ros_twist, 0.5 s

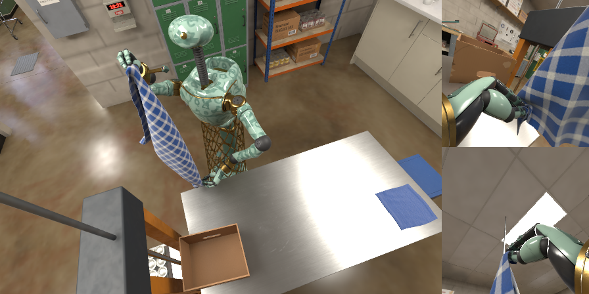R 399 16 783, 65 70 31, 3 -43 90, 0, tips 11 33 105, 18 41 105, 4 37 105. L 419 140 134, 47 -82 -33, -87 -50 0, 0, tips 12 -28 105, 18 -39 104, 3 -40 105. Camera 722 527 1122, -44 -34 -83, -46 88 -11

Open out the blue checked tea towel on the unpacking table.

right_twist: {linear: {x: -0.001, y: -0.002, z: 0.000}, angular: {x: 0.00, y: 0.00, z: 0.00}}
right_gripper: {position: 0.000}
right_thumb: {thumb_x: 0.000, thumb_y: 0.000, thumb_z: 0.000}
right_index: {index_x: 0.000, index_y: 0.000, index_z: 0.000}
right_middle: {middle_x: 0.000, middle_y: 0.000, middle_z: 0.000}
left_twist: {linear: {x: 0.004, y: 0.000, z: 0.000}, angular: {x: 0.00, y: 0.00, z: 0.00}}
left_gripper: {position: 0.000}
left_thumb: {thumb_x: 0.000, thumb_y: 0.000, thumb_z: 0.000}
left_index: {index_x: 0.000, index_y: 0.000, index_z: 0.000}
left_middle: {middle_x: 0.000, middle_y: 0.000, middle_z: 0.000}
